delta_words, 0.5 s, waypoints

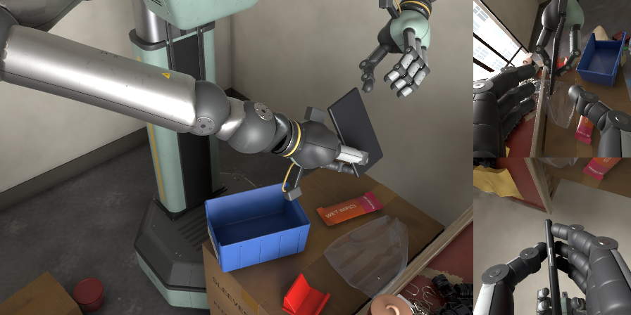R 206 507 560, 81 51 28, -52 43 74, 2, tips 0 -12 143, 23 8 146, 0 8 146, -23 8 146. L 258 418 657, -44 48 -76, -59 49 64, 39, tips 0 29 145, 23 -28 147, 0 -28 147, -23 -28 147. Camera 711, 0 67 74, 100 1 0

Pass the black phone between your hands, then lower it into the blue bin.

R up 1 tipaway 0 close 2t500524487i500483492m500482490r500482490 L left 43 down 31 near 55 tipnear 2 cw 2 tipright 3 open 1t500500500i500499500m500499500r500499500
